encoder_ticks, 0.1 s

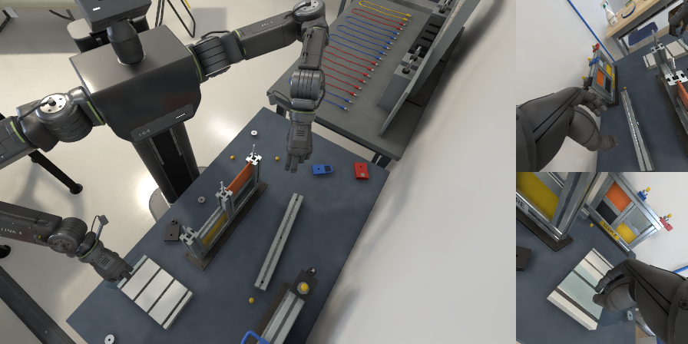R joints 86 93 -125 132 31 -32 48, 361 -307 103, 1 0 -100, 94 35 1, 2, tips 13 34 104, 17 49 105, 3 48 104, -8 34 56, -18 33 50. L joints 132 74 -121 125 98 -55 11, 444 225 342, 0 0 -100, -77 64 0, 42, tips 13 -12 105, 20 -66 105, 5 -67 105, -9 -34 55, -18 -33 50. Torso joints 721. Base. Camera 717 -99 965, -40 31 -86, 58 81 2
3032,3101,631,3555,2401,1680,2599,2,13,34,104,17,49,105,3,48,104,-8,34,56,-18,33,50,3551,2885,670,3474,3163,1424,2172,42,13,-12,105,20,-66,105,5,-67,105,-9,-34,55,-18,-33,50,721,0,0,2048

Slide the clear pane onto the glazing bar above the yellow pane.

3075,3131,727,3612,2576,1583,2493,0,13,41,101,17,47,104,3,45,102,-8,34,56,-18,33,50,3550,2885,670,3473,3163,1425,2171,43,13,-12,105,20,-66,105,5,-68,105,-9,-34,55,-18,-33,50,721,0,0,2048
